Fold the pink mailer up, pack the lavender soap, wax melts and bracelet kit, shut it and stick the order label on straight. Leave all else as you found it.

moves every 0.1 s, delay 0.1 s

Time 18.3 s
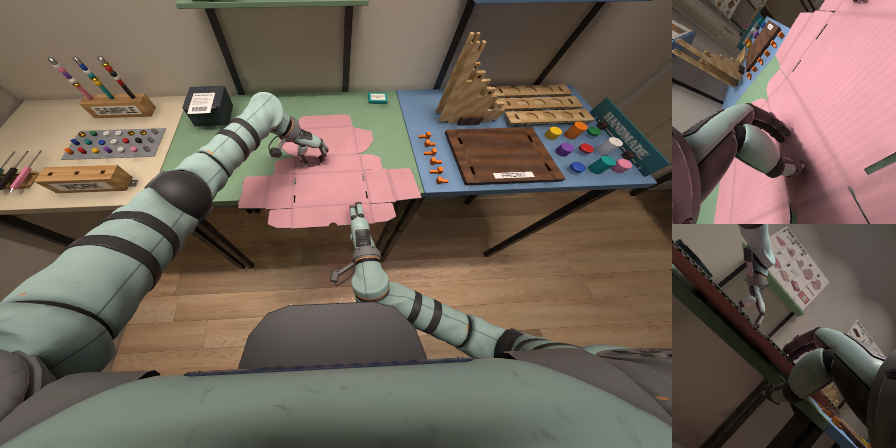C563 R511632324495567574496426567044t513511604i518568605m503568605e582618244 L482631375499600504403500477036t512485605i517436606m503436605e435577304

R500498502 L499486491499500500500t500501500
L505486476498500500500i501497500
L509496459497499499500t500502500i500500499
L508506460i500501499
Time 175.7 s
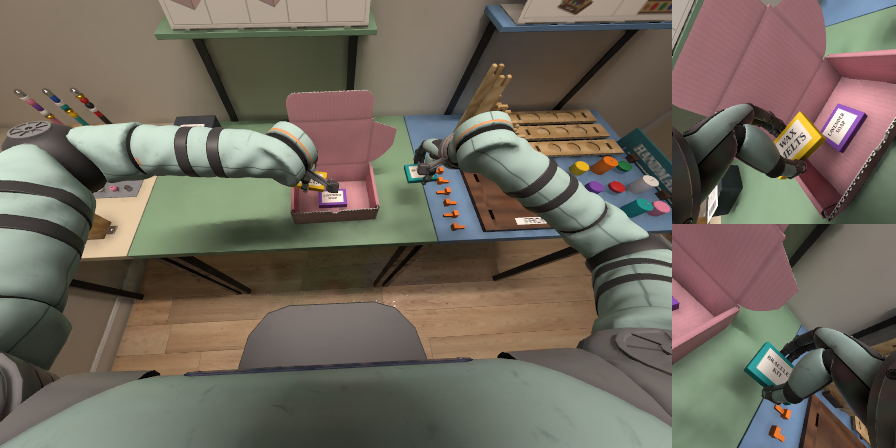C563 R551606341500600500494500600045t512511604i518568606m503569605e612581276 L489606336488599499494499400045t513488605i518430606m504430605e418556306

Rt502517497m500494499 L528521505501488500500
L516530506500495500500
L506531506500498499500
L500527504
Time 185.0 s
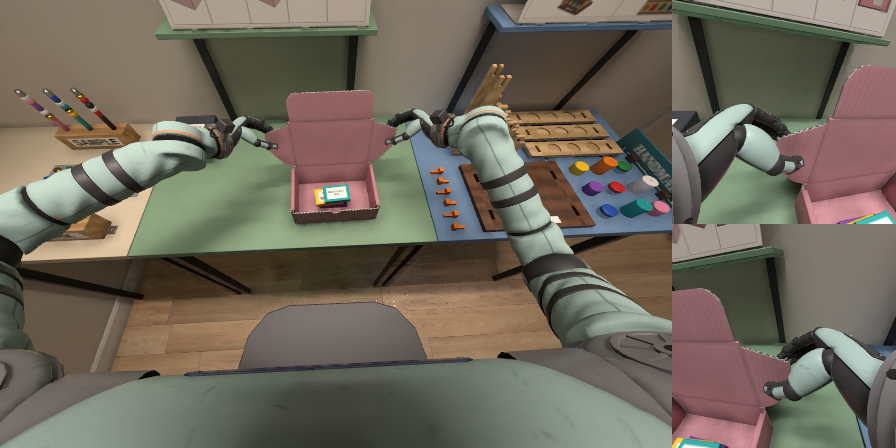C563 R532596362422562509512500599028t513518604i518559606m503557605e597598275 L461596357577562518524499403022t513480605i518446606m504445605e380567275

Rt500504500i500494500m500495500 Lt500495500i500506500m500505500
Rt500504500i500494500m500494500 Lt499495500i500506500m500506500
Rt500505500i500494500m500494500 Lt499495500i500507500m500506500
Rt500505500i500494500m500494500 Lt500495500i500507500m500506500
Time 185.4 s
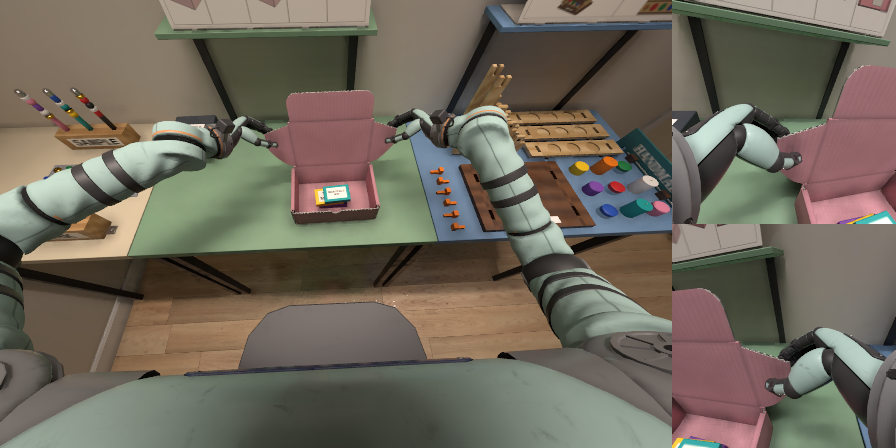C563 R532596362422562509512500599018t513522605i518552606m503552606e597598275 L461596357577562518524499403011t513475605i518452606m504451606e380567275

Rt500505500i500494500m500494500 Lt500495500m500506500
Rt500505500i500493500m500494500 Lt500495500i500504499m500505500
Rt500505500i500493500m500494500 Lt500495500
Rt499505500 Lt501493498i500506498m500503498
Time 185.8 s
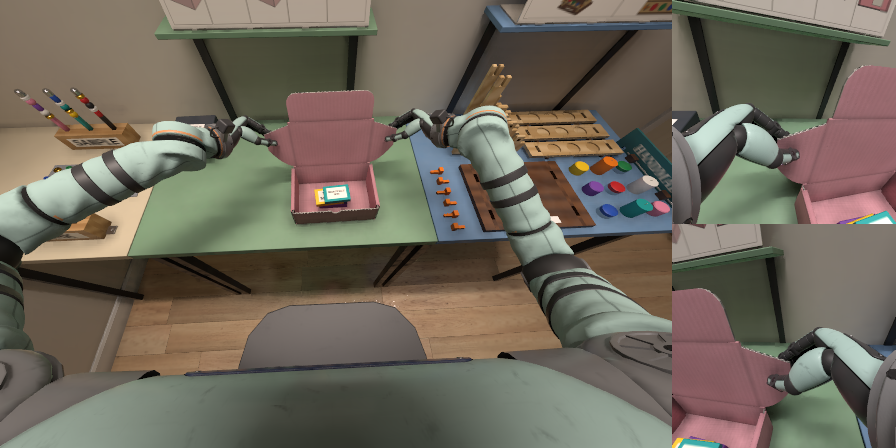C563 R532596362422562509512500599005t513527605i518546606m503545606e597598275 L461596357577562518524499403001t513470605i518457606m504457606e380567275

Rt499505500 Lt502479490i498515493m500507495
Rt500507498i499495498m500497498 Lt505467481i497523487m501512492
Rt502521491i498486494m501492495 Lt505464478i496525485m501513492
Rt505533481i497478487m501487492
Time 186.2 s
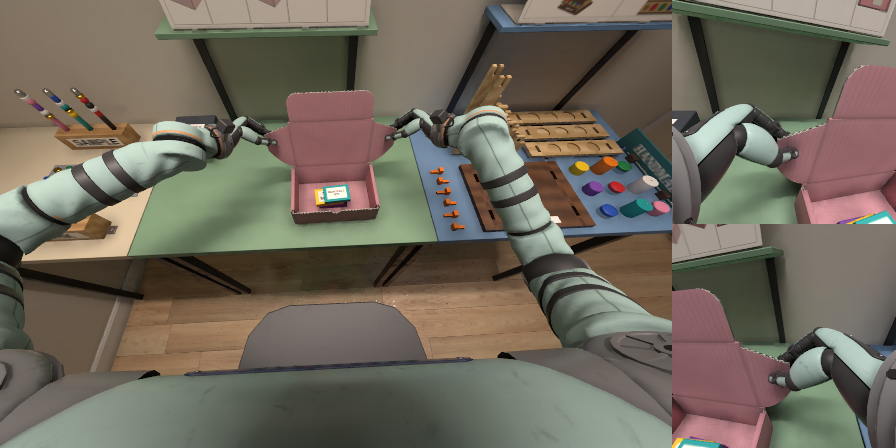C563 R532596362422562509512500599000t513531604i518542605m504542605e597598275 L461596357577562518523499403000t512468604i518459605m503458605e380567275

Rt505536478i497475485m501486491 Li496525485
Rm501485491
Ri497475485
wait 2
R501499499500501500500 L500500498
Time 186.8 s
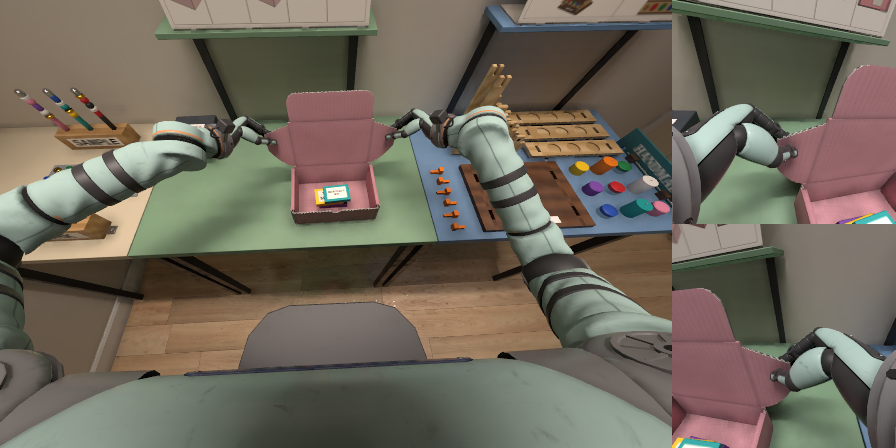C563 R532596362422562509512500599000t513532604i518541605m503542605e597598275 L461596357577562518523499403000t512468604i518459605m503458605e380567275

R501500498500502500500 L500501497500498500500
R501501496500505500500 L501502495500495500500
R500501493500508500500 L501502493500492500500
R500501492500510500500 L502502491500490500500
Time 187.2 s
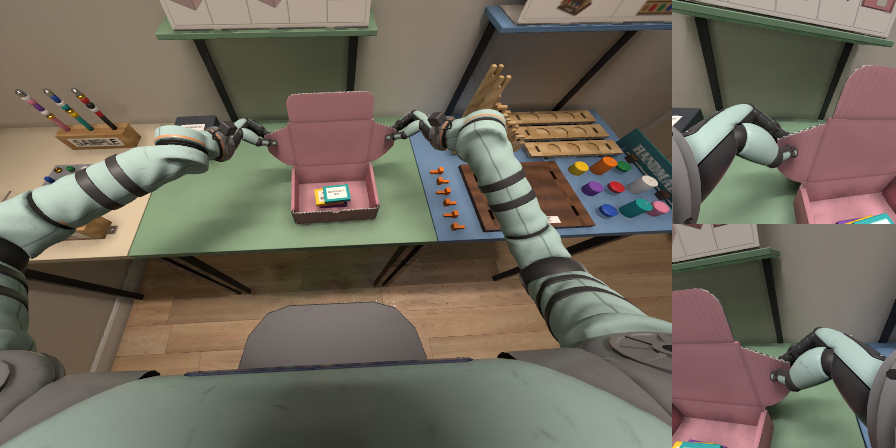C563 R532596361423561517521500598000t513532604i518541605m503542606e596600273 L462596356575561525532499405000t513468604i518459605m503458605e380571274

R499500491500511500500 L503503490500489500500
R498500489499511500500 L504502489500488500500
R496500488499512500500 L506502489500488501500
R493500487500512500500 L508502489500489500500
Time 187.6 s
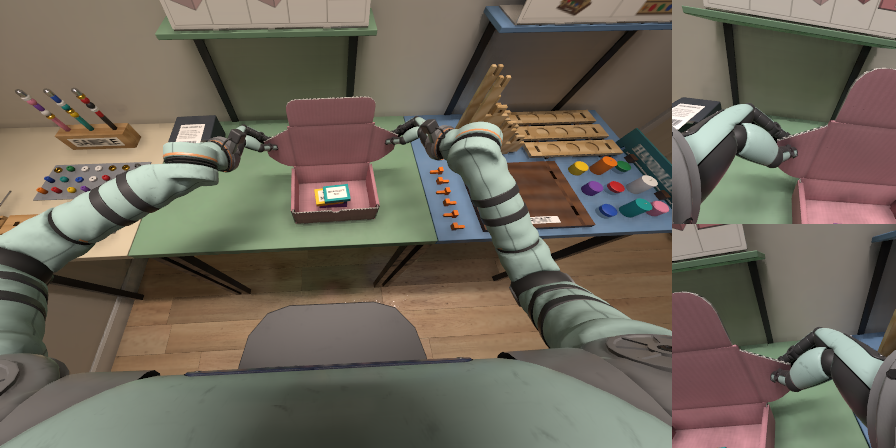C563 R532596357427562530538500592000t511533604i517541605m503543606e593605269 L462596352569562538548500412000t512467604i518459605m503457605e383579272

R491501488500511500500 L510502489499489500500
R489502489500509500500 L512502491499491500500
R488502491500507500500 L513502493500493499500
R490502495 L510502496500496500500
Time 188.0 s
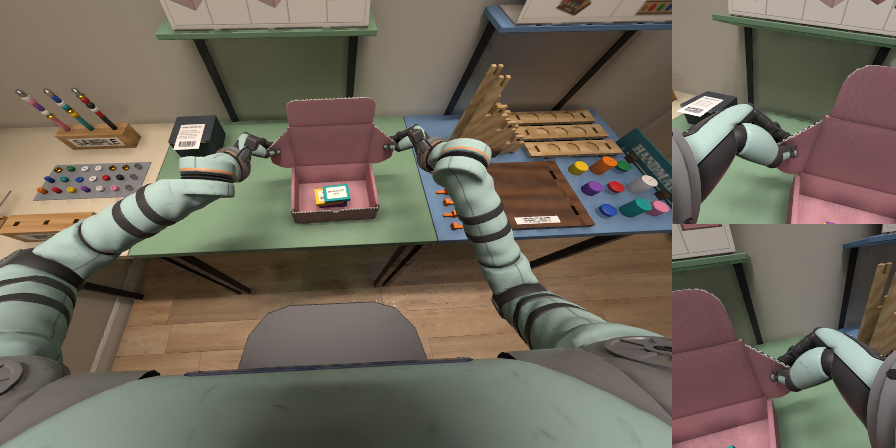C563 R529596353432562540550499587000t514532604i517541605m503540605e586611266 L465596349564561547559500419000t514468604i518458605m503460604e388586273

R494502499499500501500t505535478i497474484m502488492 Lt505464478i496526484m501510495
R495501500
hold
Rm502489494 L505501500
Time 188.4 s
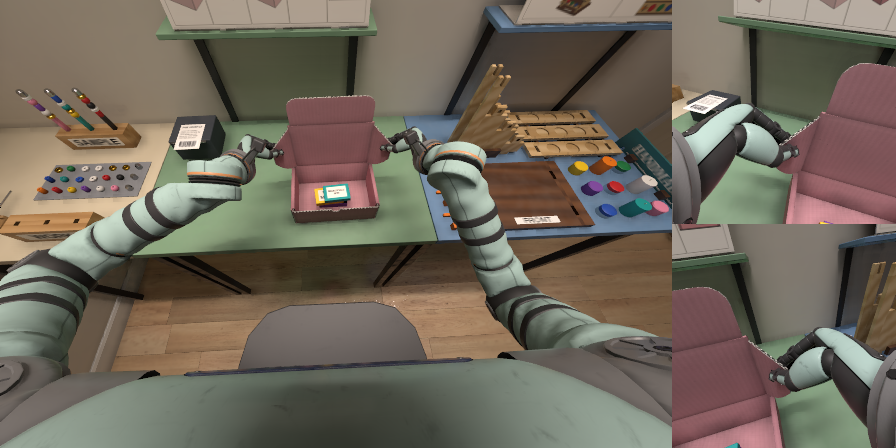C563 R529596353432562540550499586000t514532604i518541605m503540604e585611266 L465597349563562547560500420000t514468604i518458605m504460604e389587273

L505501499500501499500t501472486i497520489m500507496
L506499496501501498500t500490496i499507497m500503498
L506496493501501497500t500501500i500499500m500499500e499501498
L509497491t500501500e501502500
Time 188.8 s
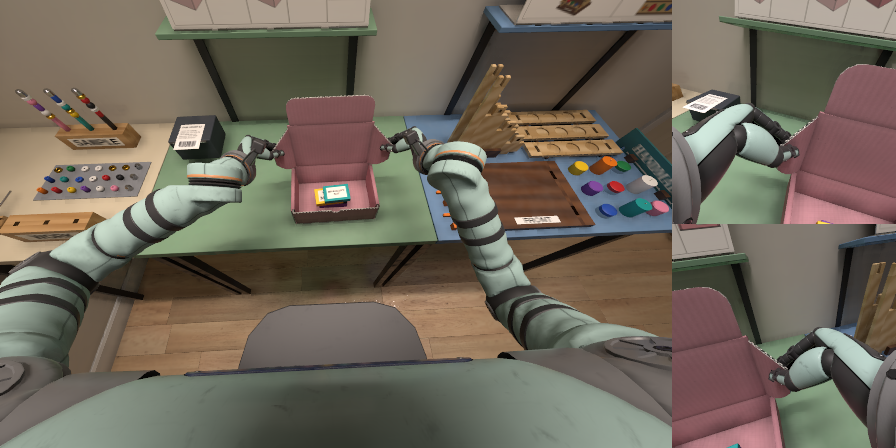C563 R529596353432562540550500586000t514532604i518541605m503539605e584611265 L466596347564560548560499420000t514470604i518457606m504459604e389588272

L512498490501501499500t500501500i500499500m500498500
L514498488501502499500t500501500i500499500m500497500
L515498489500503499500t499503499i500496499m500493500
L514498492500503499500t498509499i500490498m501485500
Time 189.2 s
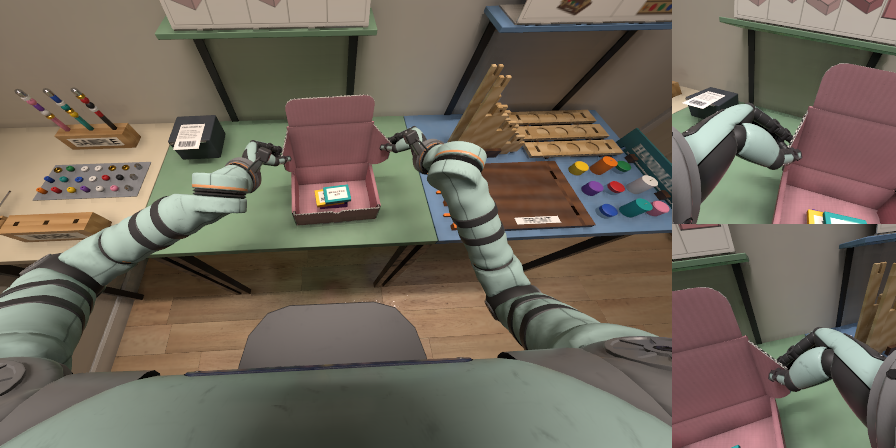C563 R529596353432562540550500587000t514532604i518541605m503539605e585611265 L471596342566559547558500419013t515476605i518446607m504453605e392590272

L513498496500504500500t497514499i499487496m500484500
L513499498500504500500t497520498i499482495m500484500
L511499500500503500500t498513500i500484496m499488501
L507498501500503500500t499504500i500489497
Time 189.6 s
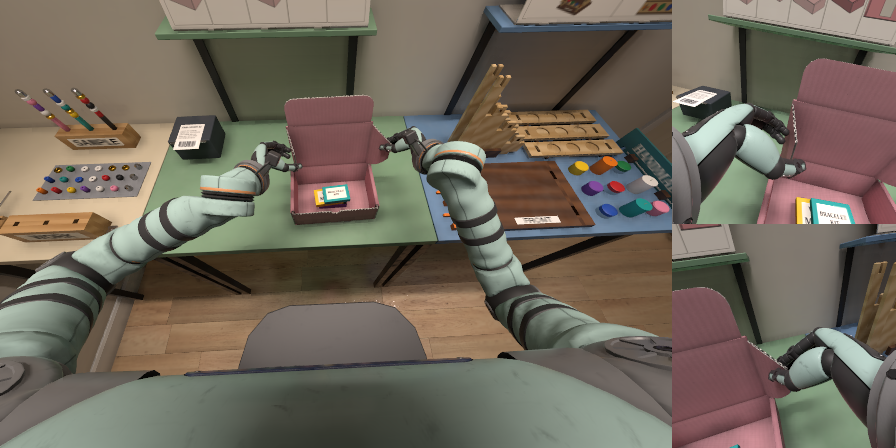C563 R529596353432562539550500587000t515532604i518541605m503539605e584611265 L475596342567559545555500417047t513492604i516428602m504436605e394592274

L504498501500503499500t500497500i501496499m500496500
Rt502536478m502490494 L500498499500503499500t501496501i501500501
L495498498500503500500i501503502e490491499
L487499500500506500500t500499500i501506503e480483495
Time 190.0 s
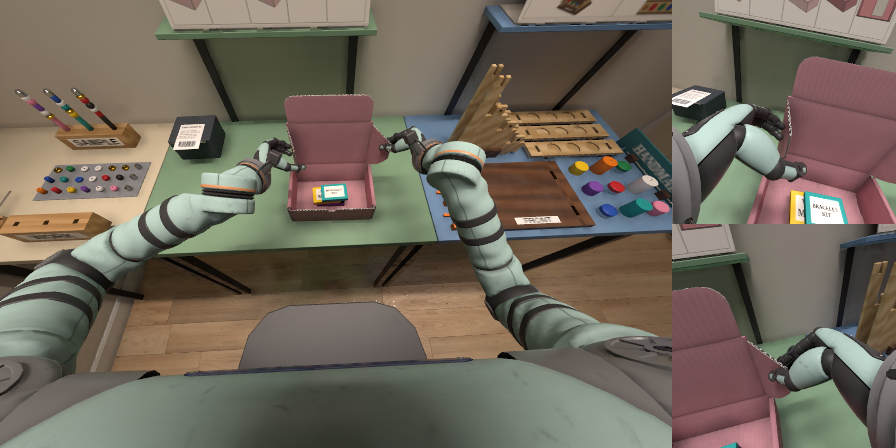C563 R528596353432562539550500587000t514532604i518541605m503540605e584611265 L475595342570559541551499414049t513490605i516424602m504432605e392589274

L480499501500509500500i501507503e472476489
L476499501500510500500i502507502e471473485
L475500502500511500500i502506501e473471485
L474500505500513500500i501505501e474467487
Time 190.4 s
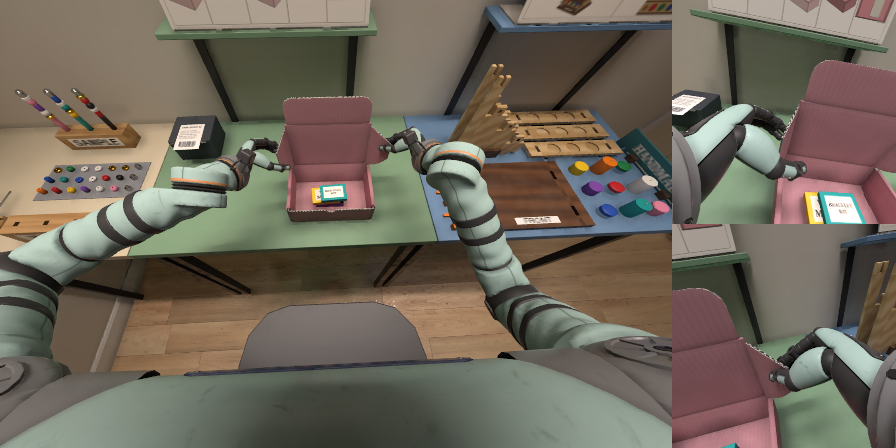C563 R528596353432562539550500587000t514532604i518541605m503540605e584611265 L466596342575559531539499408045t513489604i518431605m504432605e380578268

R499501499 L474499508500514500500i500502500e478463491
L478500515500515500500i499500500e486461501
L483501521500515500500
L492501526500512499500
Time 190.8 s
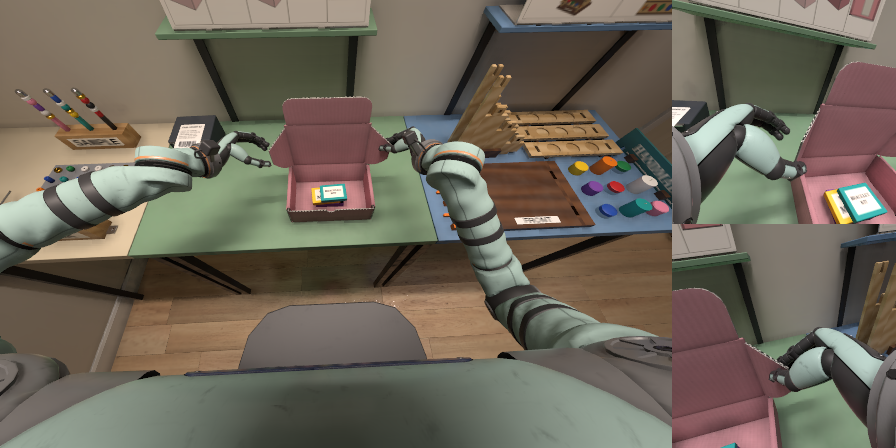C563 R528596353432562539550500587000t514532604i518541605m503540605e584611265 L456597350580559512515499401044t513489604i518433605m504432605e374562268

L502501528500508499500
L511500521500506500500
L516499511500505501500
L517500502500503501500
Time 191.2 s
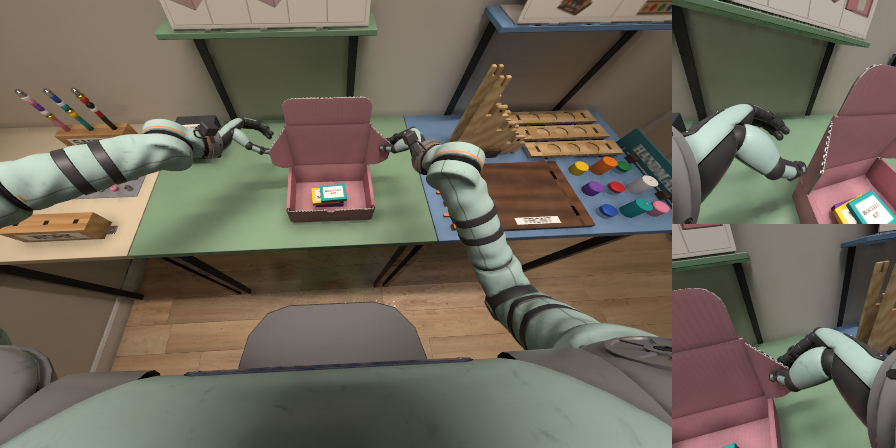C563 R528596353432562539550500587000t514532604i518541605m503540605e584611265 L461597357581559504506499400044t513489604i518433605m504432605e378555279

L516501495
L514500492
L514499493
L514499495
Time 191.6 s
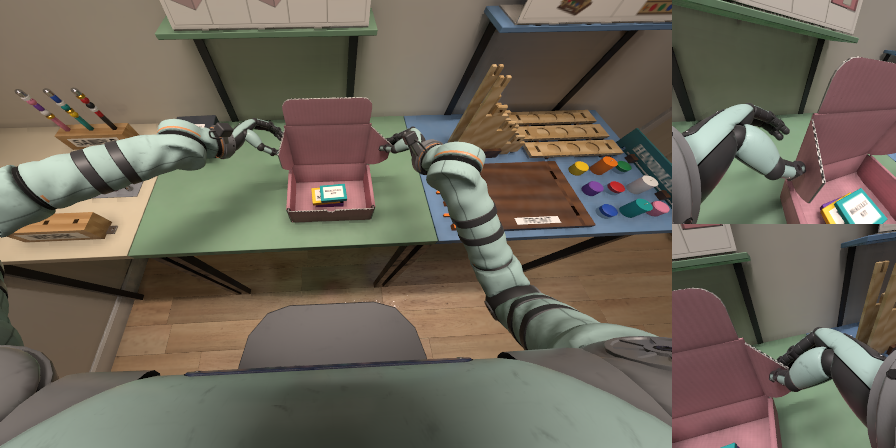C563 R528596353432562539550500587000t513532604i518541605m502540605e585611265 L467598355581559504506499400043t512488604i518433605m504432605e380560280

L514499497t501501501
L513498499t502501501
L512499501
L509499502t503501500
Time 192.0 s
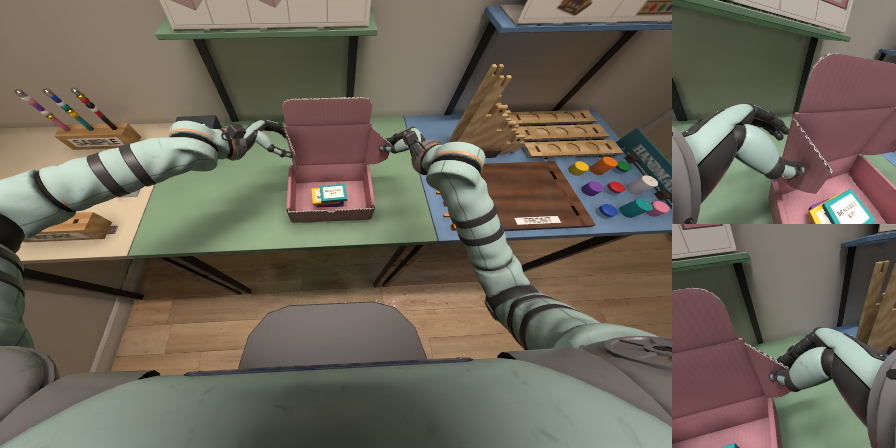C563 R528596353432562539550500587000t513532604i518541605m502540605e585611265 L472598355581559504506499400044t511489605i518433605m504432605e383564281

L507499503
L505499502
Rt502536478 Lt503500500
hold
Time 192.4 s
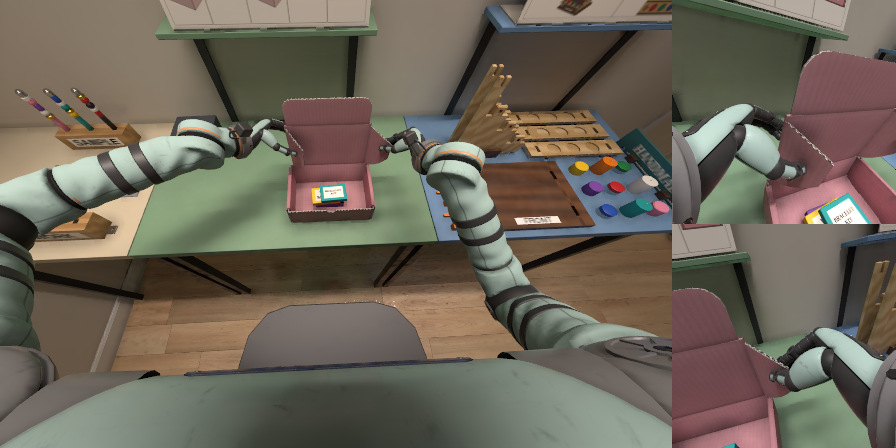C563 R528596353432562539550500587000t513532604i518541605m502540605e585611265 L474598356581559504506499400045t512490604i518433605m504432605e384564283

hold
L502500499501502498500t501500500i500505500m500505500
L503501499501503496500
L505501500500502497500i500505500
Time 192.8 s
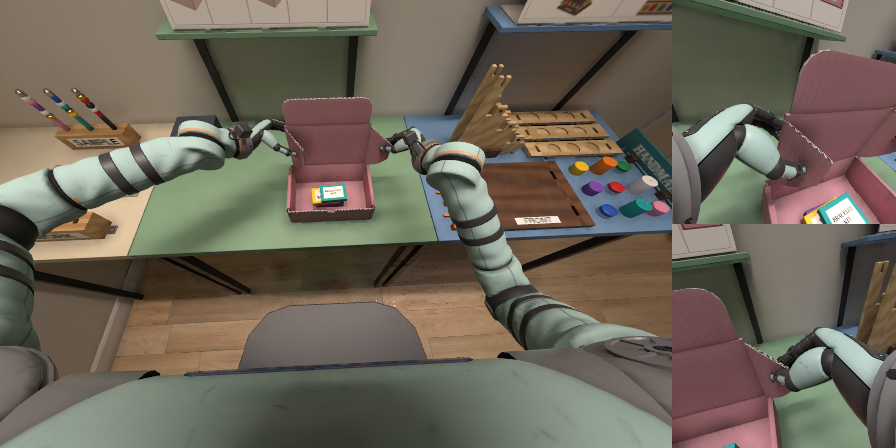C563 R528596353432562539550500587000t513532604i518541605m502540605e585611265 L474598356583556502503500400041t512490604i518436605m504436605e384564283

L507500500i500505500m500505500
L508500500i500505500m500505500
L507499501i500505500
L505499501i500505500m500505500
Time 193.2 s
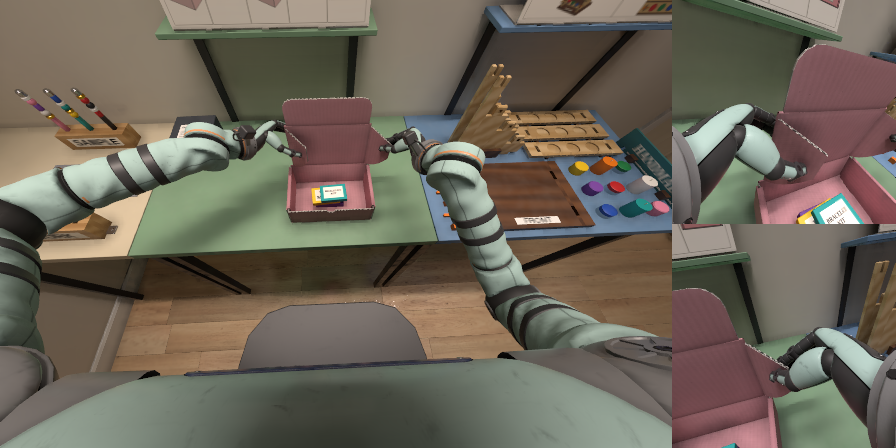C563 R528596353432562539550500587000t513532604i518541605m502540605e584611265 L477599356583556502502499400036t512490604i518443605m504441605e386566284

L504499501i500505500m500504500
L503499502t501499500i500505500m500504500
L503498502i500505500m500505500
L503498502i500505500
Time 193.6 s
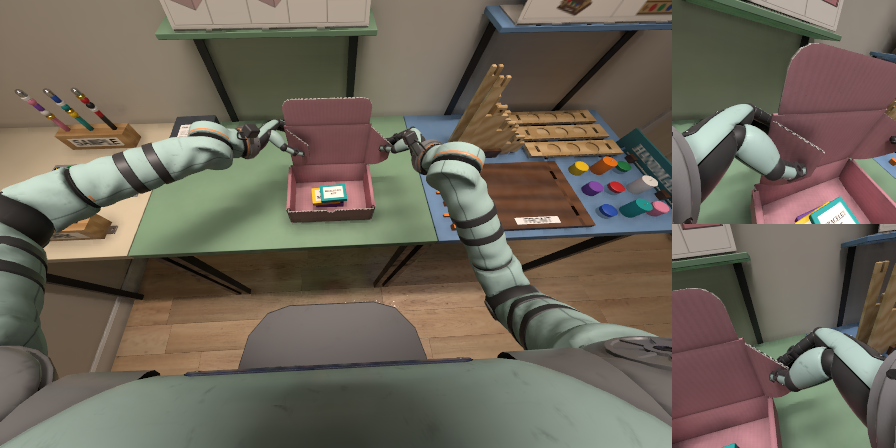C563 R528596353432562539550500587000t513532604i518541605m502540605e584611265 L478599357583556502502499400031t512491604i518448605m504446605e387566285

L502498502i500505500m500505500
L501498502i500505500m500505500
L500499501i500505500m500505500
L500499501i500506500m500505500
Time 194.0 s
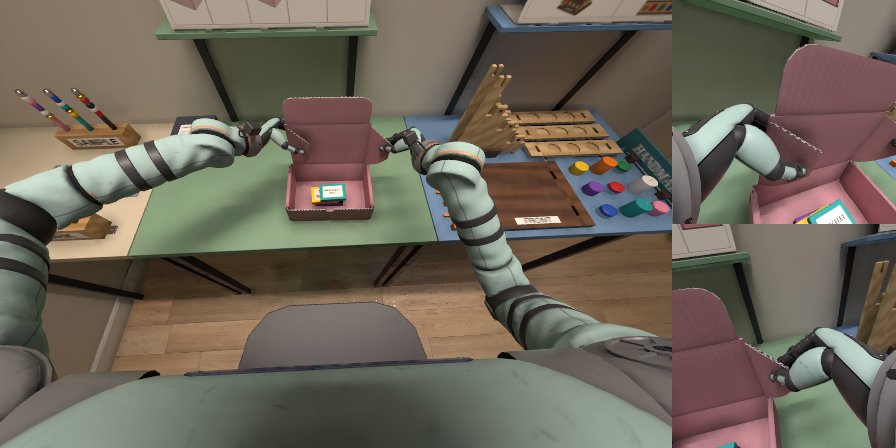C563 R528596353432562539550500587000t513532604i518541605m502540605e584611265 L479599358583556502502499400025t512491604i518453606m504452605e388566286

L500499501m500505500
Lm500505500
Lt501489500i500505498m500501499
L500500500t502478497i499512495m500503497
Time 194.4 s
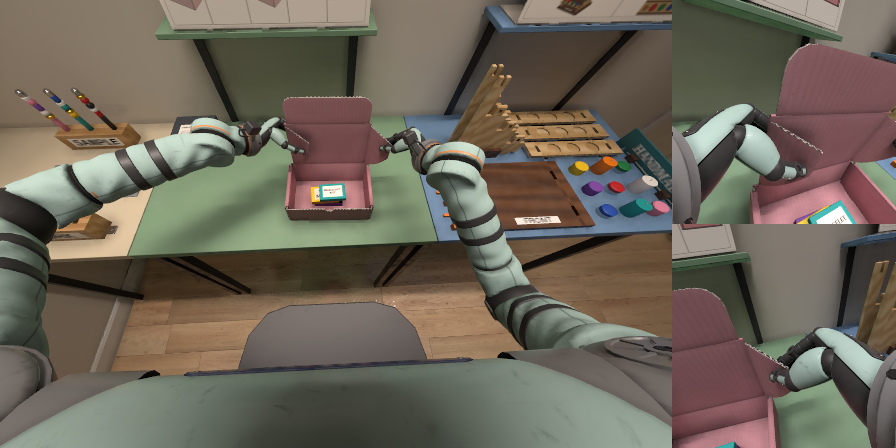C563 R528596353432562539550500587000t513532604i518541605m502540605e584611265 L479599359583556502502499400021t512490604i518457606m504456605e388566286

L500502500t503469492i498517491m500506495
L500503499t502473492i498517490
L500503498t501482495i497515492m500507499
L500503499t501479493i497519489m500507498
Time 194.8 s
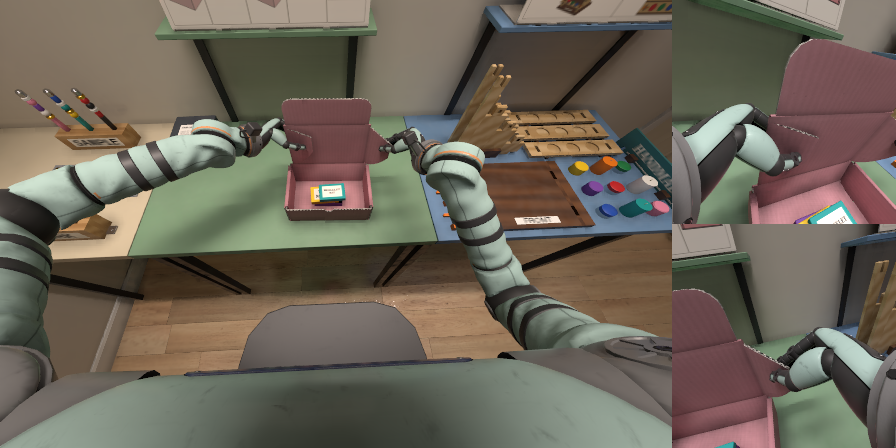C563 R528596353432562539549500587000t513532604i518541605m502541605e584611265 L479600359583555502503500400003t514477603i517462604m504460602e388566286

Lt501475491i497521488m501508497
L500503499t502471487i496522486m502508495
Lt503467484i496523484m502509494
Li496522485
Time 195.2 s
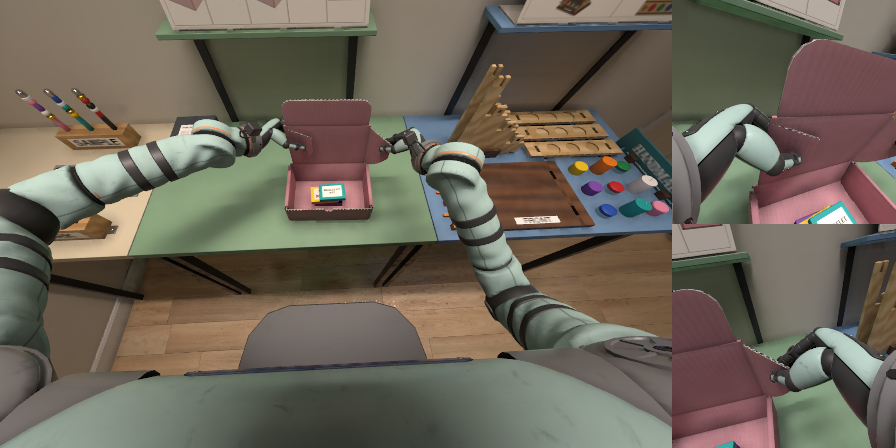C563 R528597353432562539549500587000t512532604i518541605m502541605e584611265 L478600359583555502502500400002t513478604i518464603m503462603e388566286

R498500498500501500500t501528486i498481489m502491495 Lt502467485
R493499490501503501500t500510496i499493497m501497498
R488497483501505503500t500499500i500501500m500501500
R486497483501504503500t500499500
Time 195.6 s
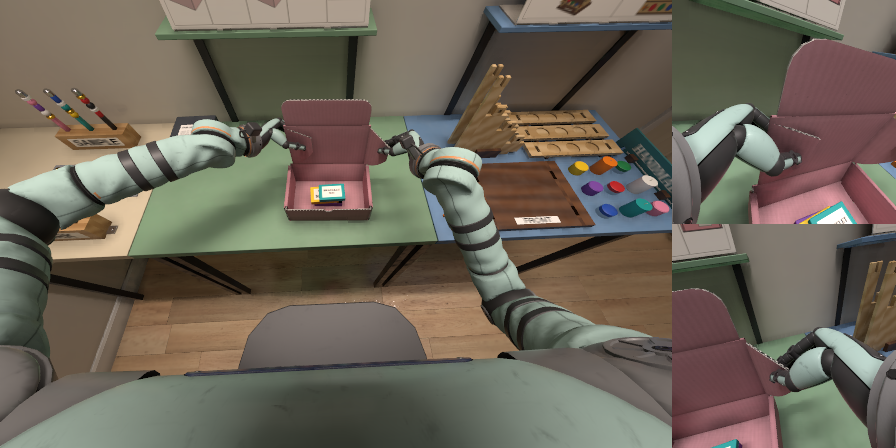C563 R526596349432560543554500584000t513530604i517543606m502541605e581614262 L478599359583555502502499400002t513477604i518463604m504462603e388566286

R485498486t500499499i500501499m500502500
R485499488500499500500t499499499i500500499m500503500
R485499489500497500500t499496500i500504499m500508500
R486499492500497500500t499491500i500509499m500514500
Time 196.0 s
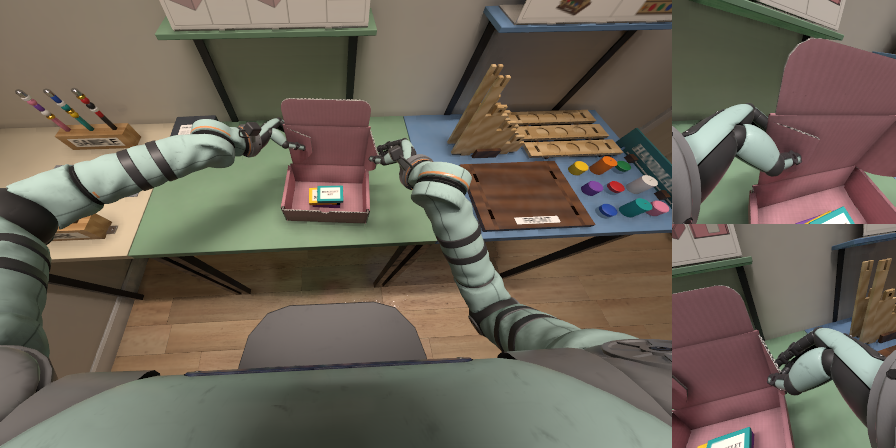C563 R521596344432559544554499584013t513524605i517553607m502547605e576616260 L478599359583555502502499400002t513477603i518463604m504462603e388566286

R486499496500497501500t499486499i500514497m501517500
R487499499500496501500t499480498i501518496m501518500 Li496521486m501510494
R489498500t500487499i501517496
R492498500500497500500t500496500i501513498
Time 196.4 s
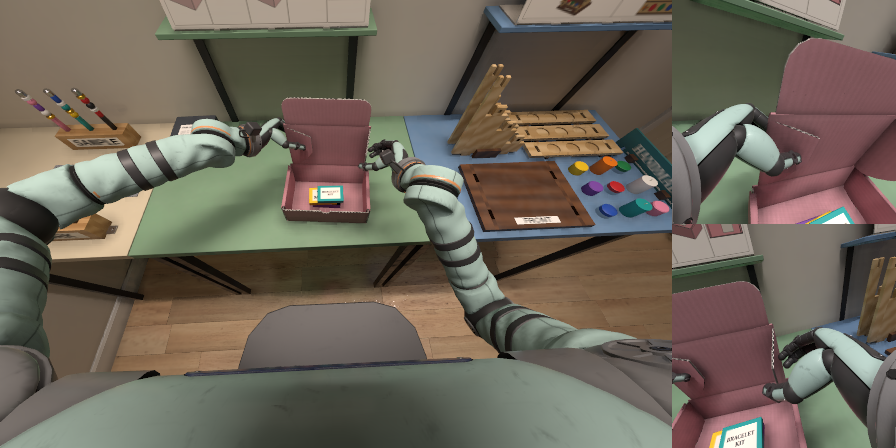C563 R516596343430559541551500586049t513507603i517572602m503566605e574616260 L478600359583555502502499400002t513477603i518463604m503462603e388566286

R495499499500497500500t500503501 Lt501468485m501511492
R499499499500497500500i501502501
R504499499500496500500i501498502
R511500501500493500500i501496503e524493502
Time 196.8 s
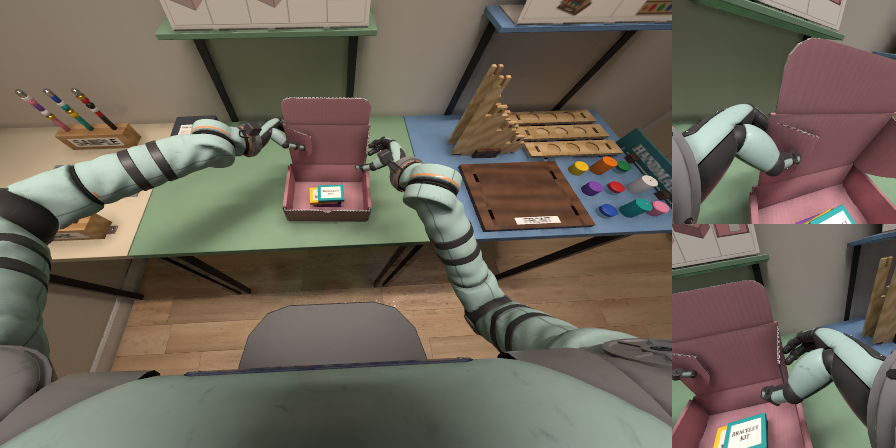C563 R517596343429559538547500589049t513510604i517576603m503567605e576616261 L478600359583555502503499400002t513477603i518463604m504462603e388566286

R518501502500491500500i501494503e534488502
R524501503500490500500i501494502e537486499
R526501504500489500500i501493501e537483498
R527501507500487500500i500496500
